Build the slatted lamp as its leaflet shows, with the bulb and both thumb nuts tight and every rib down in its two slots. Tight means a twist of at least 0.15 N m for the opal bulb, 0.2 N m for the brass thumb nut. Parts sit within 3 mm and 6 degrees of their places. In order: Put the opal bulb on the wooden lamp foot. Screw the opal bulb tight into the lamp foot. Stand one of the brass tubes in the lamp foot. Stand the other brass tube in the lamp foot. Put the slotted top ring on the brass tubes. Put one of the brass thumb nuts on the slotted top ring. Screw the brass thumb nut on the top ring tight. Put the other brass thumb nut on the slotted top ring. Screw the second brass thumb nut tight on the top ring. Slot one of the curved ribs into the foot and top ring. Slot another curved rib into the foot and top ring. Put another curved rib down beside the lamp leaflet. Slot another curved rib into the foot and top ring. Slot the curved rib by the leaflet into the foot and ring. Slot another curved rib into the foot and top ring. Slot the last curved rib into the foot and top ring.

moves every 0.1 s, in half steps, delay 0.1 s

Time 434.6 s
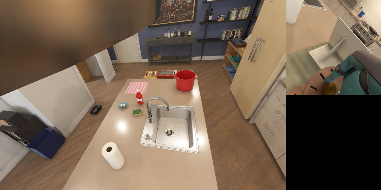C540 R327700249500600500599500510002t505530622i523559622m507535581r492531574l482531566e277657235

Rt514511496i495492497
hold
Rt510498500i497503500r500500501
Rt508495500i497506500
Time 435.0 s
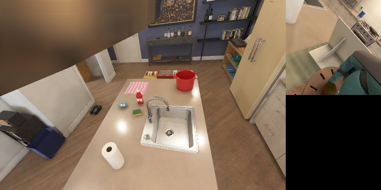C540 R327700249500600500599500511005t509529622i517562622m507536582r492531574l482531566e277657235

Rt507495500i498506501
Rt498498500i503503501
Rt489501500i510499501
Rt484506500i515494500
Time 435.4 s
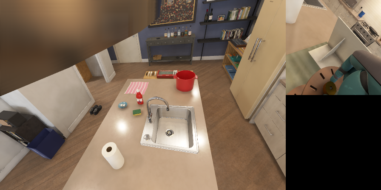C540 R327700249500600500599500510013t514524622i517568623m507536582r492531575l482531566e277657235

Rt486508500i514493499
Rt494509500i506492499
Rt503510499i498490498
Rt509512498i493488497
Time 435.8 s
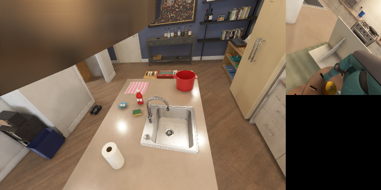C540 R327700249500600500599500510001t500532622i532560622m507536582r492531575l482531566e277657235

Rt511508499
Ri495493498
Rt511507499i495493498
Rt512507498i494493498
Rt513507498i493493498
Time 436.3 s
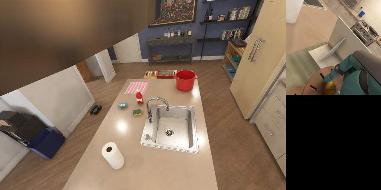C540 R327700249500600500599500510000t502533622i527558622m507536582r492531575l482531566e277657235

Rt514508497i493493497
Rt515509497i494492498
Rt514511496i495492497
Rt513512496
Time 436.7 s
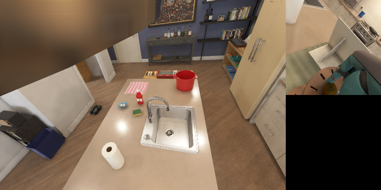C540 R327700249500600500599500511004t508529622i519560622m507536582r492531575l482531566e277657235

Rt509511497
Rt509506498i499496499
Rt509498500i498504501
Rt508495500i497507501
hold
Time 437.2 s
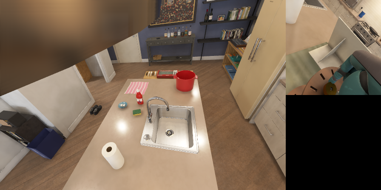C540 R327700249500600500599500511009t513526622i516564623m507536582r492531575l482531566e277657235

hold
Rt499499500i500502500
Ri501501500
Rt500501500i500501500
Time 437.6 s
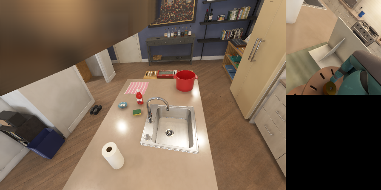C540 R327700249500600500599500510014t516523622i515568623m507536582r492531575l482531566e277657235

Rt500501500i500501500m500500504r500500502l500500502
Rt499502500i499502500m500501505r499500503l500501505
Rt499501500i499500500
Rt499504500i500496500
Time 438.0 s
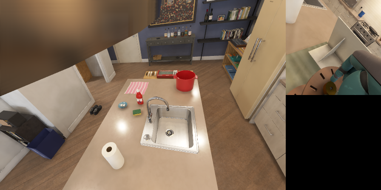C540 R327700249500600500599500510013t515525622i515570623m507536586r491531578l482532570e277657235

Rt500505500i501495500
Rt500505500i501495499
Rt501506498i501494499
Rt502518494i503483496m500498496r500499496l501500497
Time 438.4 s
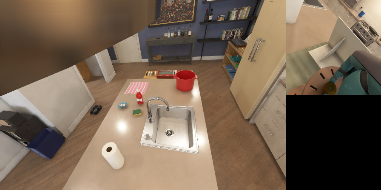C540 R327700249500600500599500510008t515527622i516565622m507537586r491531578l482532570e277657235

Rt503530487i505470490l501499496
Rt505539480i507461482m500498496r500499496l502499496
Rm500498496r500499496l502500496
Rm500498496r500499496l502500496
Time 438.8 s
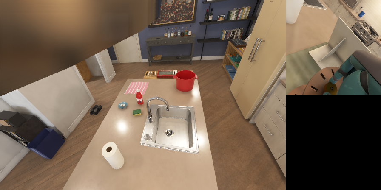C540 R327700250500600500599500510002t517530621i517561622m507534582r491530574l483531565e277657235

Rt502530487i505471488m500499496r500499496l501499496
Rt501522492i503479493m500499496r500499496l500499496
Rt500516495i502485496m500499496r500499496l500499496
Rt499512497i501490498m500499496r500499496
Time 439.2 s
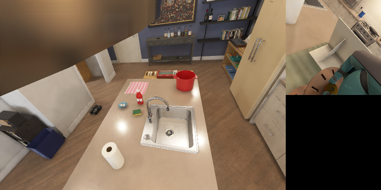C540 R327700249500600501599500510002t517530622i517562622m507533577r491529570l483530560e277657235

Rt498508498i500492498m500499496r500499496l500500498
Rt498506498i500495499m500500497r500500496l500501499
Rt498505498i500497499r500501498l500501501
Rt498504499i500498500m500501502r500501500l500501504
R501500493500504500500m500501505r500501502l500500506
R502500494500508500500t498506498i500496499m500501505r500501503
